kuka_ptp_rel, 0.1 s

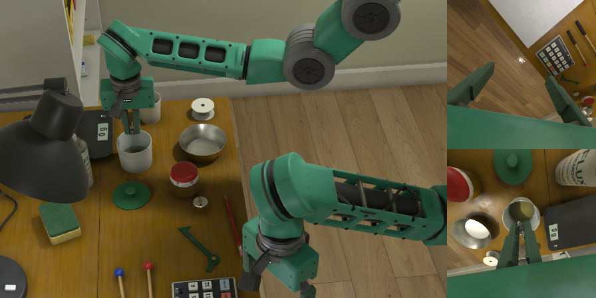R joints 49 8 17 70 141 117 39, 330 -615 90, 0 0 -100, 80 -60 0, 11. L joints -27 31 -8 95 108 161 135, 476 -4 253, 0 0 -100, 0 -100 0, 104. Torso joints 466. Base. Camera 969 463 1205, -47 -56 -69, -76 65 -1

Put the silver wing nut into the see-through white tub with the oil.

R: PTP_REL {A1 -0.07, A2 0.41, A3 -1.03, A4 -0.88, A5 1.16, A6 -2.16, A7 1.23}
R: GRIP(0.0)
L: PTP_REL {A1 0.02, A2 -0.03, A3 0.01, A4 0.03, A5 -0.04, A6 0.03, A7 -0.05}
